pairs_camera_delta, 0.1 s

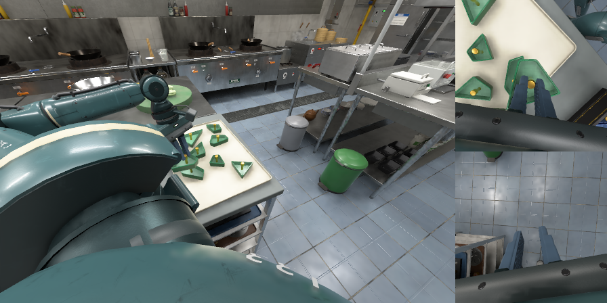R 479 187 223, 32 50 81, 64 51 -57, 25. L -140 10 515, 22 81 55, -55 56 -61, 12. Base. Head 50 42. Camera 1308, 0 -74 -67

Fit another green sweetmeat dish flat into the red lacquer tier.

R: position x=+0 y=+1 z=+1 | L: position x=-56 y=-11 z=+13 rotation rx=+0.1 ry=-17.4 rz=-15.0 grip=-12
